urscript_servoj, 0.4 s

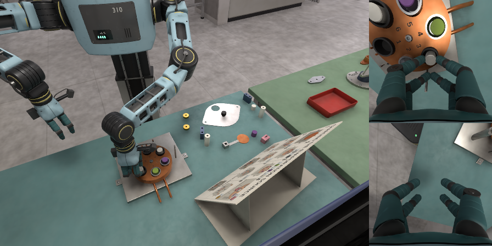R joints 109 52 -119 116 94 -72 19, 424 -195 1029, 0 0 -100, 74 67 0, 38, tips 18 -27 131, 19 27 131, -19 28 131, -19 -27 131. L joints 67 8 -78 56 -114 84 46, 553 44 924, 0 0 -100, 100 -1 0, 16, tips 19 16 130, 19 -16 131, -19 -6 127, -19 7 127. Torso joints 804. Base. Camera 955 197 1555, -69 5 -72, 11 99 -3
servoj([1.8943, 0.8998, -2.0720, 2.0249, 1.6481, -1.2647, 0.3309]) # right
rq_move(167) # right
set_thumb([0.018, -0.027, 0.131]) # right
set_index([0.019, 0.027, 0.131]) # right
set_middle([-0.019, 0.028, 0.131]) # right
set_ring([-0.019, -0.027, 0.131]) # right
servoj([1.1654, 0.1378, -1.3609, 0.9769, -1.9875, 1.4659, 0.8113]) # left
rq_move(217) # left
set_thumb([0.019, 0.016, 0.130]) # left
set_index([0.019, -0.016, 0.131]) # left
set_middle([-0.019, -0.006, 0.127]) # left
set_ring([-0.019, 0.007, 0.127]) # left
set_torso([0.804])
set_base([0.000, 0.000, 0.0000])

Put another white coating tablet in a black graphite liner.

set_index([0.019, 0.028, 0.131]) # right
servoj([1.1648, 0.1466, -1.3603, 0.9861, -1.9869, 1.4670, 0.8112]) # left
rq_move(251) # left
set_thumb([0.019, 0.007, 0.127]) # left
set_index([0.019, -0.002, 0.125]) # left
set_middle([-0.019, -0.001, 0.125]) # left
set_ring([-0.019, 0.003, 0.126]) # left
set_base([0.000, 0.000, 0.0002])
